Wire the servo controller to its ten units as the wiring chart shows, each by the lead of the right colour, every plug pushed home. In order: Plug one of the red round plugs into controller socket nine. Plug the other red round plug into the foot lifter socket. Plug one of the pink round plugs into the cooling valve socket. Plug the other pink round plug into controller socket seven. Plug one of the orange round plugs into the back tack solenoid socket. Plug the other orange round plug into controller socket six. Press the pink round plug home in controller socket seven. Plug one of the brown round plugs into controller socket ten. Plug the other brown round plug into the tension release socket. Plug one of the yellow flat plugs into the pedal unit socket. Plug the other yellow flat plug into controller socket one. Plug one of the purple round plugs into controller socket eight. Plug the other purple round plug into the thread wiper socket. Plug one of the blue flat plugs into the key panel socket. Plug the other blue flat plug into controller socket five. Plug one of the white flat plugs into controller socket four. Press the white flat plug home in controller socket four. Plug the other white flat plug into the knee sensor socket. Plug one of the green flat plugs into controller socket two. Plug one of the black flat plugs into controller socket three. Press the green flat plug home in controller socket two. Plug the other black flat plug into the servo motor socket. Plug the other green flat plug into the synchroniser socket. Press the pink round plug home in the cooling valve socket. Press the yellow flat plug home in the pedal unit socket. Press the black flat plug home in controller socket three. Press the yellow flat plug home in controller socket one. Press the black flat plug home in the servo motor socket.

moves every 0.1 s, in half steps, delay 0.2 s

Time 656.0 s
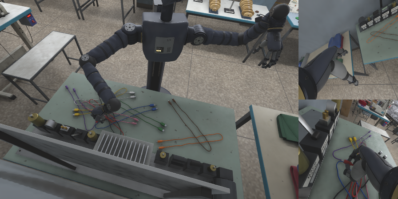C555 R431705350488597478412500548001t518535606i518557608m507545563r490543555l478543551e418643414 L661620409500600500495500600096t515512623i521394624m504394625r487393622l472396602e672635479

R489502503
R487500501
R487500501
R487500501
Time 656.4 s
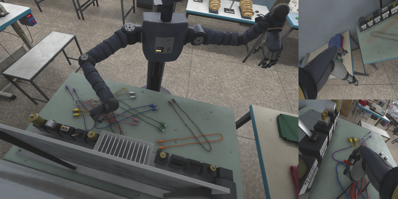C555 R429705350488597478412500548001t518535606i518557608m507545563r490543555l478543551e417643415 L661620409500600500495500600096t515512623i521394624m504394625r487393622l472396602e672635479

R487500501
R487500501
R489500503t499507497i502491495r500500501l501499500
R489500503
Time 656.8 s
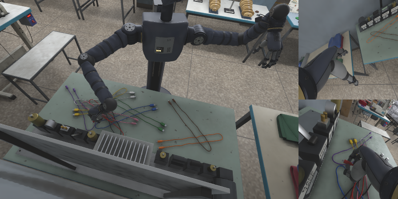C555 R426705351488597478412500548001t519535606i518557608m507545563r490543555l478543551e416642416 L661620409500600500495500600096t515512623i521394624m504394625r487393622l472396602e672635479

R489500503
R489500503
R490502504
R489502503
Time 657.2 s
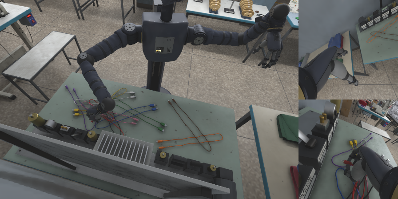C555 R424705351488597478412500548002t517534606i519557608m507545563r490543556l478542551e415642417 L661620409500600500495500600096t515512623i521394624m504394625r487393622l472396602e672635479

R489500503
R489498503
R489500503
R489500503
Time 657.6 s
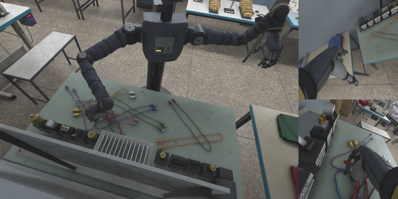C555 R422705352488597478412500548002t517534606i519557608m507545563r490543556l478542551e414642419 L661620409500600500495500600096t515512623i521394624m504394625r487393622l472396602e672635479

R487502504
R487500501
R489500503
R489500503499502501500
